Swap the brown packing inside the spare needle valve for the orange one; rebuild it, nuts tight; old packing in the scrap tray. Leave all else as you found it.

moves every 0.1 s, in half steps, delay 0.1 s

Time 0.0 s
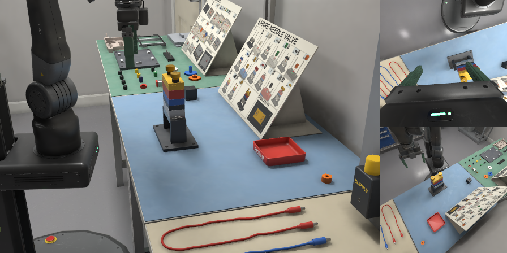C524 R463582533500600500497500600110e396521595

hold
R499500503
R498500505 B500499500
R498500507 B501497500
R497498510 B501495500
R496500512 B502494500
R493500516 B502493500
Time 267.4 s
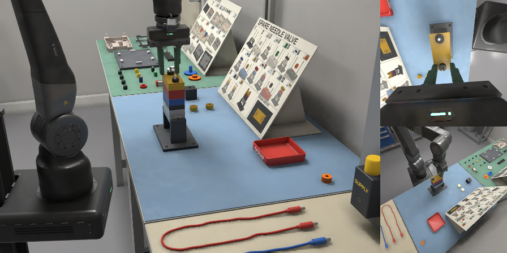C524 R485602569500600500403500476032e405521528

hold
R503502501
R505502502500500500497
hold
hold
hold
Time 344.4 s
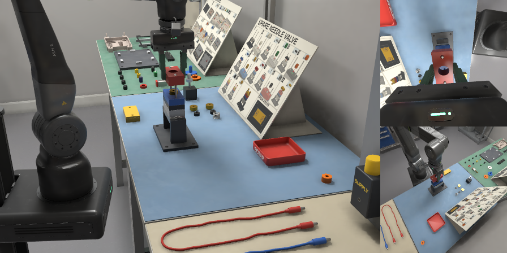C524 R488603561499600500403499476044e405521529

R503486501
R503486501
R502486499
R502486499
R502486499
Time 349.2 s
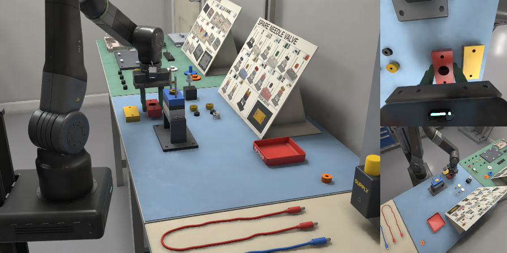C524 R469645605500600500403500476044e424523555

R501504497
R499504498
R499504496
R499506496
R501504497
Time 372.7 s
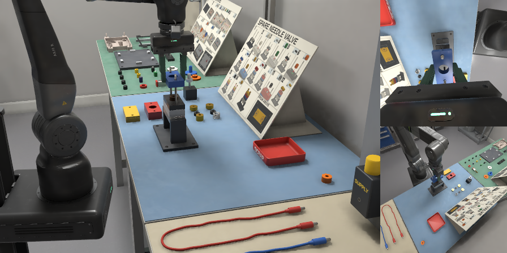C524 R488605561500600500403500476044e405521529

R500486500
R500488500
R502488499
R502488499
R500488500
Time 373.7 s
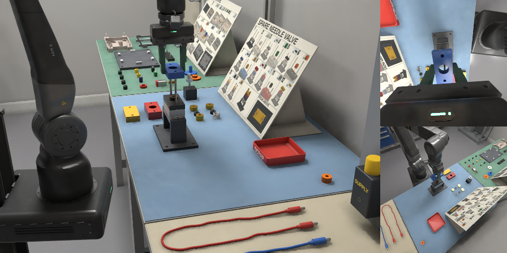C524 R488599561500600500403500476044e403521528

R500488500
R500488500
R500488500
R500488500
R500492500
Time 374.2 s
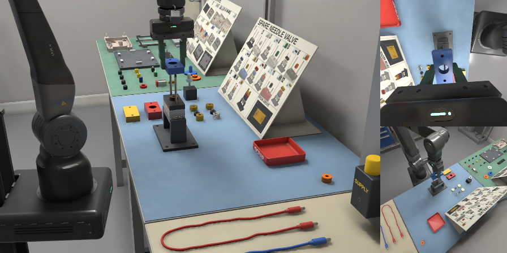C524 R488596561500600500403500476044e403521528

R500494500
hold
hold
R501492497
R500484500
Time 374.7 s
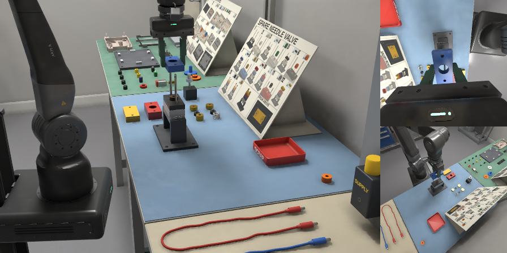C524 R488594561500600500403500476044e403521527

R499476509
R499474520
R498482539
R496492562
R495500579
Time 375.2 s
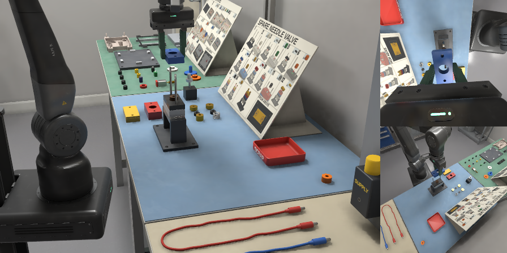C524 R488589565500600500403500476044e404521528

R495502586
R496504588
R496510588
R496524583
R495538575
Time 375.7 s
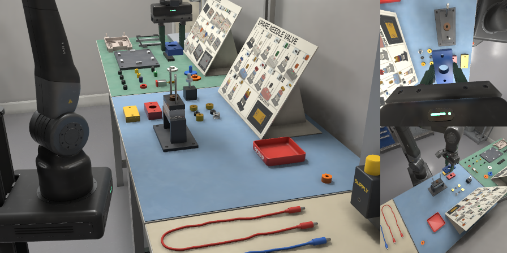C524 R487591588500600499403500476044e413521534

R496556560
R499570546
R501578534
R498584527
R495588521
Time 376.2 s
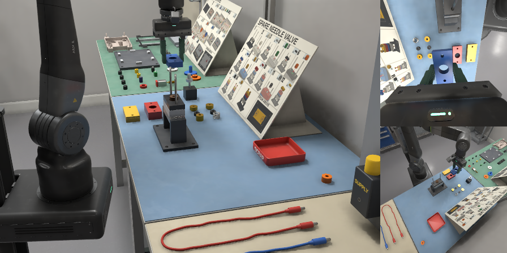C524 R486607604500600499403500476044e421521545

R496588517
R498588512
R499584509
R500574504
R500564500
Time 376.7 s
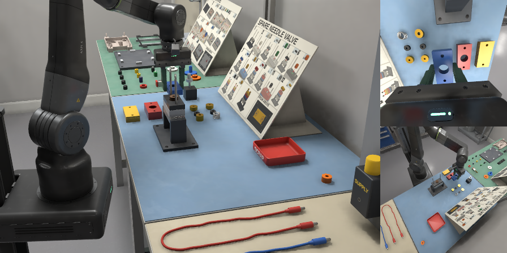C524 R486631609500600500403500476044e428524555

R501550497
R499538498
R499524498
R499514498
R499506498
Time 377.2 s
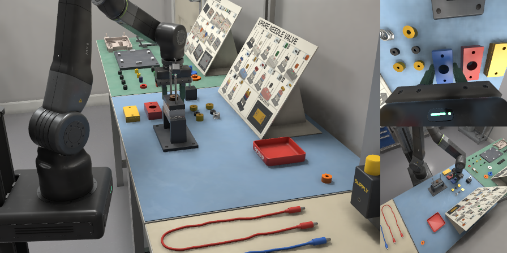C524 R486644609500600500403500476044e433526562

hold
hold
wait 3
R499496496
hold
hold
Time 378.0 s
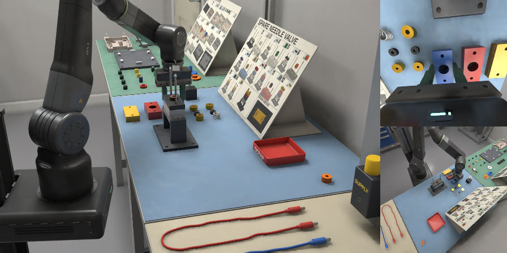C524 R486645609500600500403500476044e433527563

hold
R499500498
R499504498
R499506498
R499504498
R499504498
R499504498
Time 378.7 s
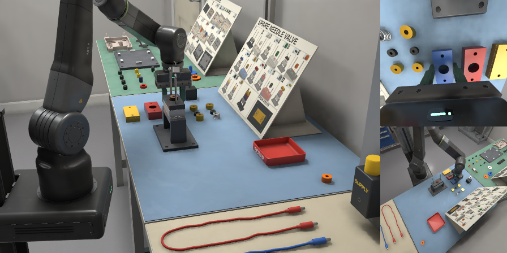C524 R486646609500600500403500476044e433527563

R499504498
R499504498
R499504498
R499504498
R499498498
hold
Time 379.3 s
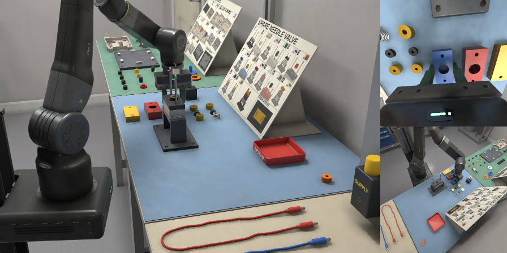C524 R486648609500600500403500476044e434527564

hold
hold
hold
hold
R501498497500500500514
R501498497500500500512
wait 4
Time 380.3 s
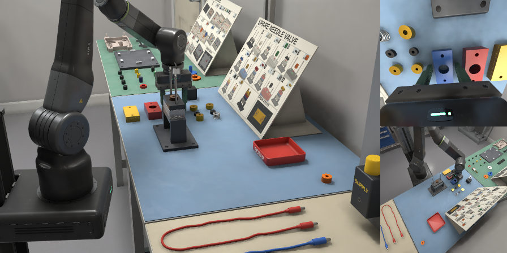C524 R486648609500600500403500476056e434527564

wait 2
R497490497
R497480497
R497464499
R500450500500500500494
R501432497
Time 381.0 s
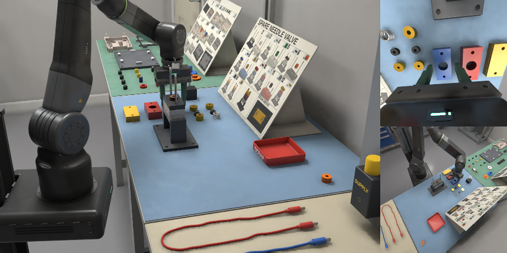C524 R485642609500600500403500476056e432526561

R500418496
R500410494500500500494
R500406489
R503406480500500500494
R502410467
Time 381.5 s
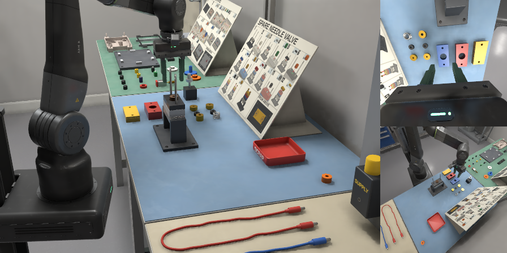C524 R486619608500600500403500476038e425523551

R501416454
R501422444
R501428437
R503430432
R503438426500500500503
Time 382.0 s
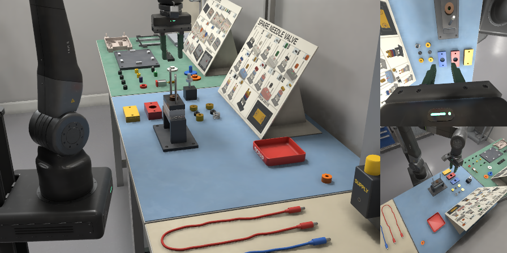C524 R486597594500600500403500476038e416521538

R505446421
R506466412
R506490405498500501500
R504516406498500501495
R503536415
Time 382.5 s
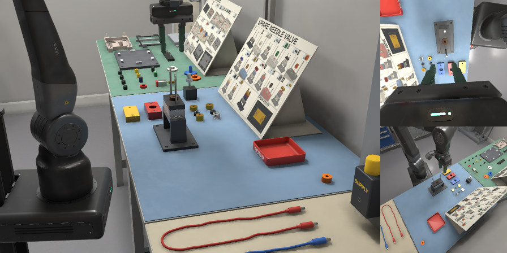C524 R487588570500600501403500476041e406521529

R505564442
R506586472
R503590492
R501582497
R500566500
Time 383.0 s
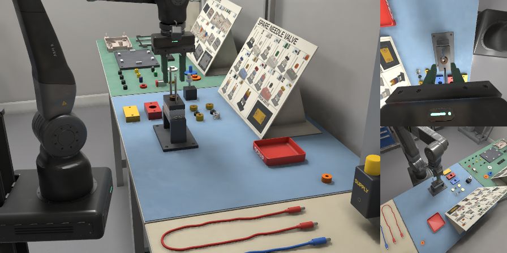C524 R488607560499600500403500476035e405521529

R498552501
R498534501
R498520501
R500508500
hold
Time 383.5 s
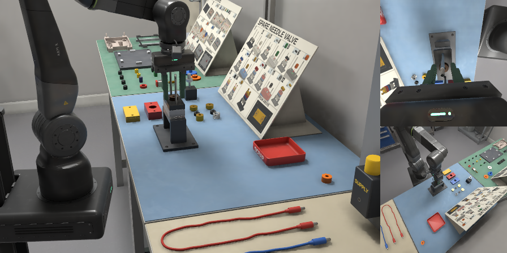C524 R488618560500600500403500476035e409521531

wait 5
R501500502
hold
hold
hold
R498500501
R497500503
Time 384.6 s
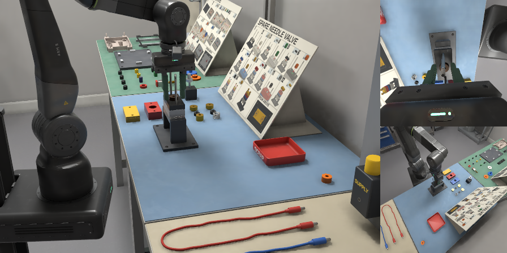C524 R488618560500600500403500476035e409521532

R497500503
hold
hold
R500500500500500500496
hold
hold
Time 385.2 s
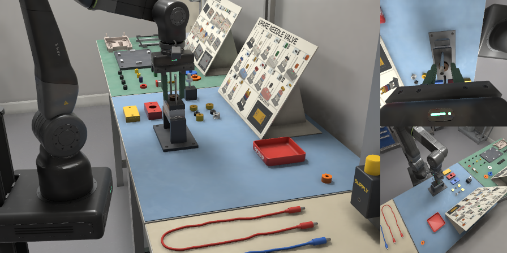C524 R488618561500600500403500476035e409521531

R500500500500500500496
hold
R500500500500500500496
hold
R499500498500500500496
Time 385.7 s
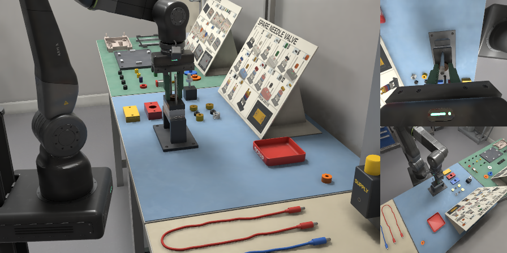C524 R488618561500600500403500476023e409521531

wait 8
R500496500
R500492500
R500488500
R498488501
R498488501
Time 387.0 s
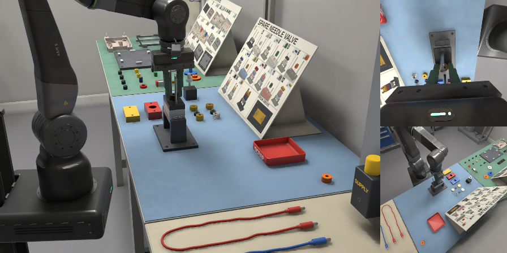C524 R488616561500600500403500476023e409521531

R501488502
R501486502
R500488500
R499488498
R500488500
